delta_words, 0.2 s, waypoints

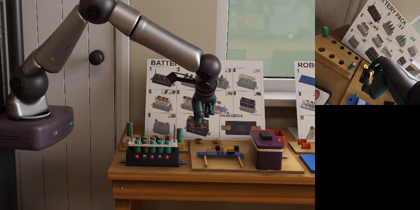R 132 397 1459, -1 100 0, 3 0 100, 6, tips 18 32 106, 19 61 108, 7 45 62, -10 42 56, -22 42 51. Base. Camera 475, 0 22 98, 100 -1 0

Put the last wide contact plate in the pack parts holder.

R right 11 down 70 away 6 tipright 1 close 6t501507497i500492496m500499501r500499501l501499501 B500500500
